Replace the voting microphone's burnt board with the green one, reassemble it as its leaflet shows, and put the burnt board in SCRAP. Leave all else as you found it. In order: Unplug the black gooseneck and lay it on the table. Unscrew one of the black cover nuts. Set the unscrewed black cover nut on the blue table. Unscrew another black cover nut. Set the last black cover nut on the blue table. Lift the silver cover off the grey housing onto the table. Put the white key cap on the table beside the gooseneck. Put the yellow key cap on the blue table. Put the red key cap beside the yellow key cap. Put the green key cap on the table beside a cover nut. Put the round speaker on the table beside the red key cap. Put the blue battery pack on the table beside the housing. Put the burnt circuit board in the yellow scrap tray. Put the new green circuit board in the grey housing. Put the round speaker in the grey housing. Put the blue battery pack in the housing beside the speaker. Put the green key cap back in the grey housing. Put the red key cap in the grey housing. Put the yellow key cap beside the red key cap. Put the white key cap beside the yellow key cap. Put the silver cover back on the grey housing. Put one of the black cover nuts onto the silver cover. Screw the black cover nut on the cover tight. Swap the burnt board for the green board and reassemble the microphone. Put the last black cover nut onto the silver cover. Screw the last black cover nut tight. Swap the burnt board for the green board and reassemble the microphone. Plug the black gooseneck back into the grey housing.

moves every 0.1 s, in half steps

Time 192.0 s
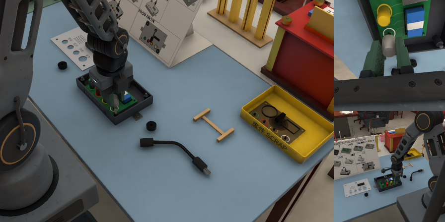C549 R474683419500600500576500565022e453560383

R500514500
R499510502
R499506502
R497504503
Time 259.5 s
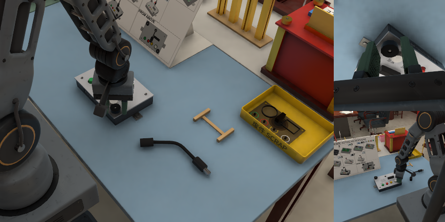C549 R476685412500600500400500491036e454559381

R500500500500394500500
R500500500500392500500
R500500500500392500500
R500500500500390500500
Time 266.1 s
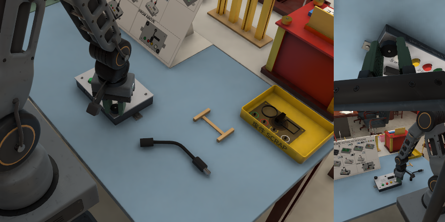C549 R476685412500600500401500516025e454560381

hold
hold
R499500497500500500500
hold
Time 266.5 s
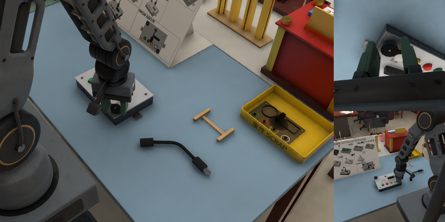C549 R476685412500600500401500516036e454559381

R500500500500476500500
R500500500500430500500
R500500500500400500500
R500500500500392500500
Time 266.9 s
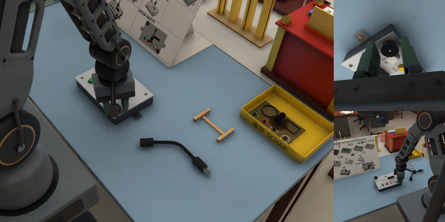C549 R476685412500600500408500462036e454559381

R500500500500392500500
R500500500500392500500
R500500500500392500500
R500500500500392500500
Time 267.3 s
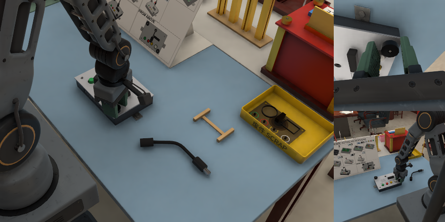C549 R476685412500600500466500406036e454560381

R500500500500390500500
R500500500500390500500
R500500500500392500500
R500500500500392500500
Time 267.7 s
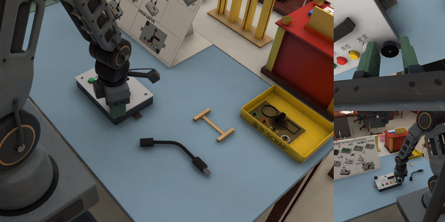C549 R476685412500600500546500411036e454560381

R501500498500390500500
R501500498500392500500
R500498500501392498500
R500498500501392498500
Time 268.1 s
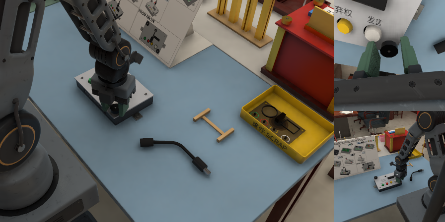C549 R476685412500600500597500474036e454559380

R500500500500390500500
R502500501500390500500
R500500500500392500500
R500500500500392500500
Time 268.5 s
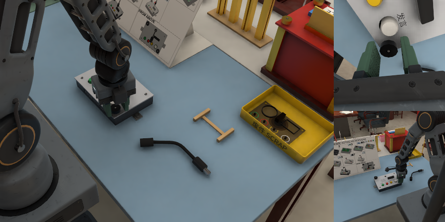C549 R476685412500600500584500555036e454559380

R500500500500390500500
R500500500501392498500
R500500500501392498500
R500500500498390499500
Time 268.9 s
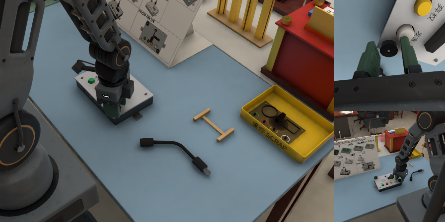C549 R476685412500600500516500599036e454559380

R500500500498392499500
R500500500500392500500
R500500500502416501500
R500500500500460500500
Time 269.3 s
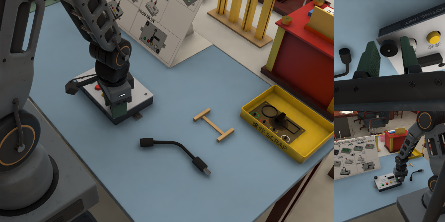C549 R476685412500600500453500588036e454560381

hold
hold
R500500500500500500464
hold
hold
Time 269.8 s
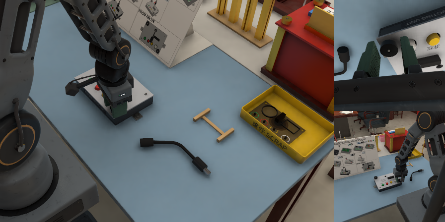C549 R476685412500600500449500586034e454560381

hold
hold
hold
R500500500502526501500
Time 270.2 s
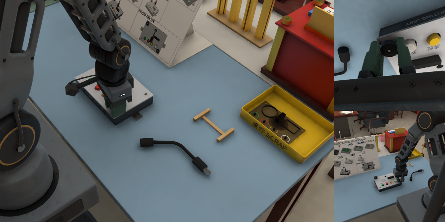C549 R476685412500600500451500587025e454560381

R500500500502570501500
R500500500500600500500
R500500500500608500500
R500500500500608500500
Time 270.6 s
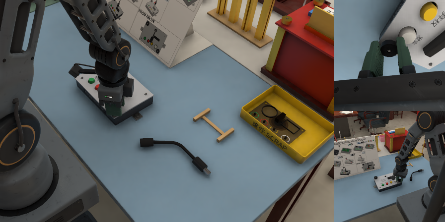C549 R476685412500600500522500597025e454560381

R499500502500608500500
R499500502500608500500
R501498503502610501500
R501498503502610501500
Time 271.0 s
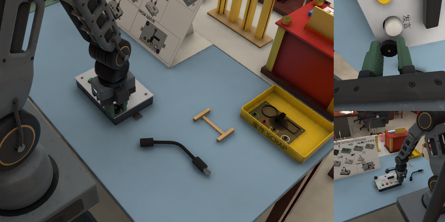C549 R476685412500600500587500549025e454560381

R501498503500608500500
R501498503500608500500
R501498503502608501500
R501498503502610501500
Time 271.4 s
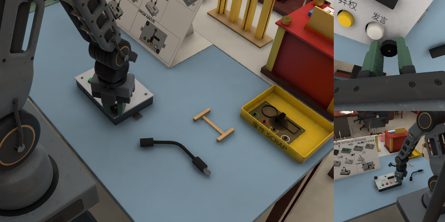C549 R476685412500600500595500469025e454560381

R501498503500610500500
R503498503500608500500
R503498503500608500500
R503498503500608500500
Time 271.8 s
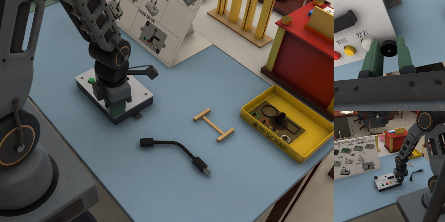C549 R475685412500600500541500409025e454560381

R504498501500610500500
R504498501501610498500
R504498501501610498500
R504498501500608500500
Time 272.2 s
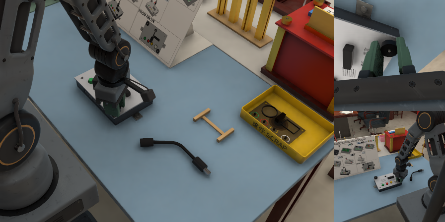C549 R475685412500600500460500409025e454560381

R504498501500608500500
R502498501500608500500
R502498501500610500500
R502498501500608500500
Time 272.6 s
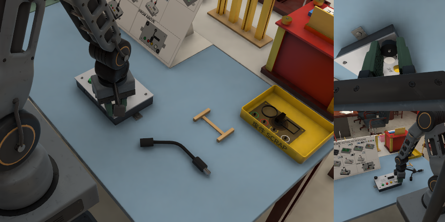C549 R476685412500600500405500468025e454560381

R503498499500608500500
R503498499500584500500
R502498501500540500500
hold
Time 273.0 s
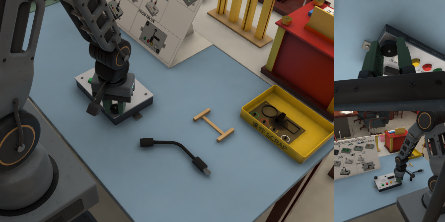C549 R476685412500600500401500516025e454560381

hold
R502498501500500500515
R502498501500500500511
hold
hold
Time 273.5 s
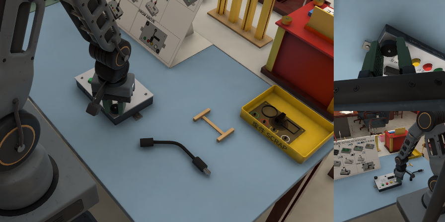C549 R476685412500600500401500517025e454560381

hold
hold
R501500498500492500500
R501500498500452500500
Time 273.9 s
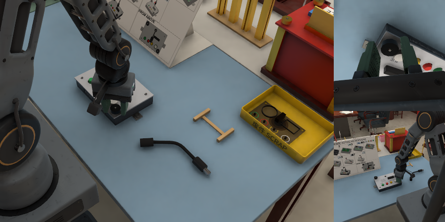C549 R476685412500600500401500514036e454560381

R498500499500412500500
R498500499500394500500
R500500500500392500500
R500500500500392500500
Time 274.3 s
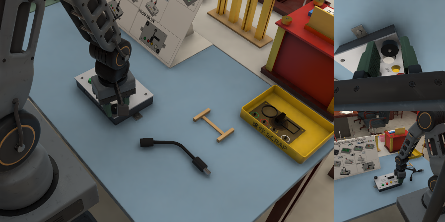C549 R476685412500600500417500444036e454560381

R500500500500392500500
R500500500500392500500
R500500500501392498500
R500500500501390498500
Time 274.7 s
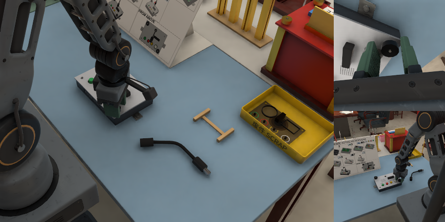C549 R476685412500600500486500401036e454559381

R500498500500390500500
R502498501500392500500
R502500501500392500500
R500500500498392499500
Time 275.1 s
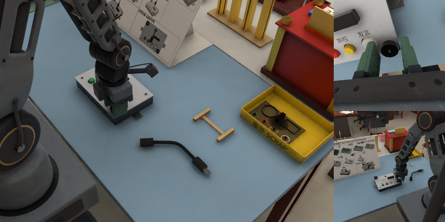C549 R476685412500600500564500423036e454559380

R500500500498392499500
R500500500500390500500
R500500500500392500500
R500500500500392500500
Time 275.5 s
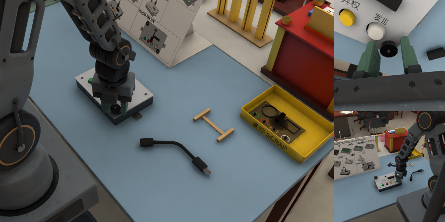C549 R476685412500600500600500495036e454560381

R500500500500392500500
R501500498500392500500
R501500498500392500500
R500500500500390500500
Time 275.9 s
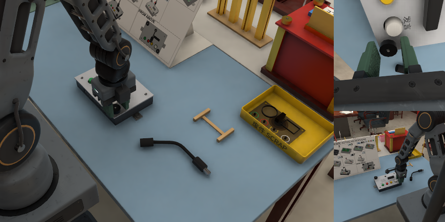C549 R476685412500600500571500570036e454560381

R500500500500392500500
R500500500500390500500
R500500500501398498500
R500500500501438498500
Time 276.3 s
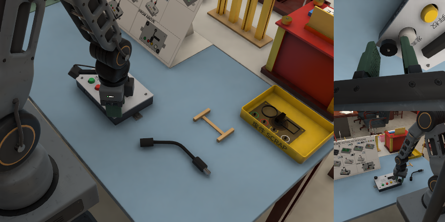C549 R476685412500600500498500600036e454560381

R498500499500480500500
hold
R500500500500500500464
hold
hold
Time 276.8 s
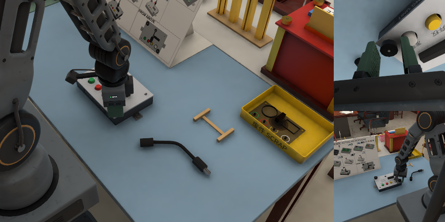C549 R476685412500600500488500599036e454559381

hold
hold
hold
R500500500500508500500
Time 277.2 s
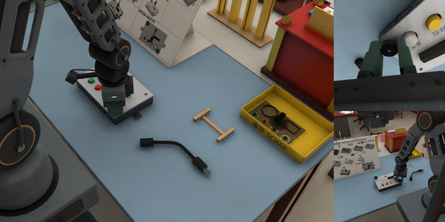C549 R476685412500600500489500599027e454559381

R500500500500546500500
R500500500500586500500
R500500500500606500500
R501500503502608501500
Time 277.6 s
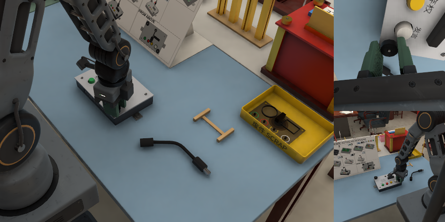C549 R476685412500600500542500591027e454559381

R501500503502608501500
R501500503500610500500
R501498503500608500500
R501498503502608501500
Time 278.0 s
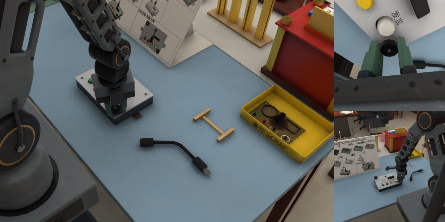C549 R476685412500600500598500520027e454560381

R501498503502610501500
R501498503500608500500
R501498503500608500500
R501498503500610500500
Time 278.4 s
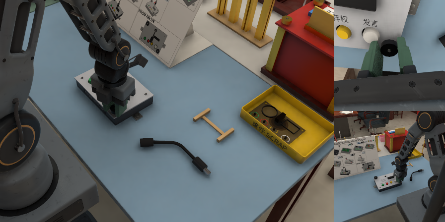C549 R476685412500600499581500441027e454560381

R503498503502608501500
R503498503503608499500
R504498501501610498500
R504498501500610500500
